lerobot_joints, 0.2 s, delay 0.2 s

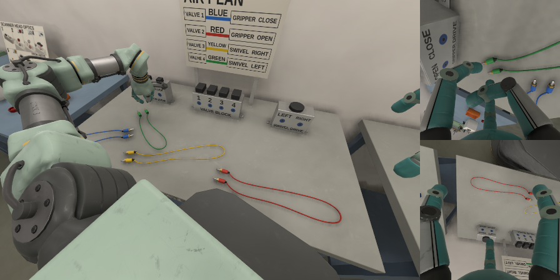R joints 123 30 -76 105 -106 140 121, 363 -120 385, 0 0 -100, 0 100 0, 142, tips 0 -82 147, 71 41 147, -71 41 147. L joints 118 84 -125 88 -135 94 -130, 411 669 88, 11 32 -94, -30 -89 -34, 34, tips 0 -28 103, 20 -12 147, -20 -12 147. Torso joints 305. Base. Head 36 49. Camera 87 49 536, 52 39 -76, 59 -80 0
{"right_j1.pos": 123.0, "right_j2.pos": 30.5, "right_j3.pos": -76.4, "right_j4.pos": 105.4, "right_j5.pos": -106.3, "right_j6.pos": 139.8, "right_j7.pos": 121.2, "right_grip.pos": 100, "right_thumb_x.pos": 0.0, "right_thumb_y.pos": -81.8, "right_thumb_z.pos": 146.7, "right_index_x.pos": 70.7, "right_index_y.pos": 40.7, "right_index_z.pos": 146.7, "right_middle_x.pos": -70.7, "right_middle_y.pos": 40.7, "right_middle_z.pos": 146.7, "left_j1.pos": 118.3, "left_j2.pos": 83.8, "left_j3.pos": -125.1, "left_j4.pos": 88.2, "left_j5.pos": -134.6, "left_j6.pos": 93.7, "left_j7.pos": -130.0, "left_grip.pos": 24, "left_thumb_x.pos": 0.0, "left_thumb_y.pos": -28.4, "left_thumb_z.pos": 102.6, "left_index_x.pos": 20.3, "left_index_y.pos": -11.6, "left_index_z.pos": 146.8, "left_middle_x.pos": -20.3, "left_middle_y.pos": -11.6, "left_middle_z.pos": 146.8, "t1.pos": 305.0, "forward.pos": 0.0, "left.pos": 0.0, "turn_left.pos": 0.0, "pan.pos": 36.5, "tilt.pos": 49.3}

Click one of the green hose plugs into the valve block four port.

{"right_j1.pos": 123.0, "right_j2.pos": 30.5, "right_j3.pos": -76.4, "right_j4.pos": 105.4, "right_j5.pos": -106.3, "right_j6.pos": 139.8, "right_j7.pos": 121.2, "right_grip.pos": 100, "right_thumb_x.pos": 0.0, "right_thumb_y.pos": -81.8, "right_thumb_z.pos": 146.7, "right_index_x.pos": 70.7, "right_index_y.pos": 40.7, "right_index_z.pos": 146.8, "right_middle_x.pos": -70.7, "right_middle_y.pos": 40.7, "right_middle_z.pos": 146.8, "left_j1.pos": 113.5, "left_j2.pos": 84.1, "left_j3.pos": -125.7, "left_j4.pos": 84.8, "left_j5.pos": -131.6, "left_j6.pos": 85.8, "left_j7.pos": -128.6, "left_grip.pos": 23, "left_thumb_x.pos": 0.0, "left_thumb_y.pos": -28.2, "left_thumb_z.pos": 102.7, "left_index_x.pos": 20.4, "left_index_y.pos": -11.5, "left_index_z.pos": 146.9, "left_middle_x.pos": -20.4, "left_middle_y.pos": -11.5, "left_middle_z.pos": 146.9, "t1.pos": 305.0, "forward.pos": 0.0, "left.pos": 0.0, "turn_left.pos": 0.0, "pan.pos": 36.5, "tilt.pos": 49.3}
